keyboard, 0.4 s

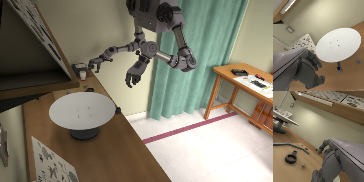R -299 745 1538, -27 84 -48, -61 -53 -59, 31, tips 16 15 110, 24 78 110, 5 44 74, -11 40 66, -27 38 59. L 26 550 1020, 0 100 0, 69 0 73, 23, tips 15 -28 124, 22 -66 125, 5 -66 125, -11 -40 66, -27 -38 60. Base. Camera 857, 4 50 86, 100 -9 0

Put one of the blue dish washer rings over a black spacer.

R> d39 f25 w24 i15 q18 j22 x11 thumb 0 7 0 index -1 -7 0
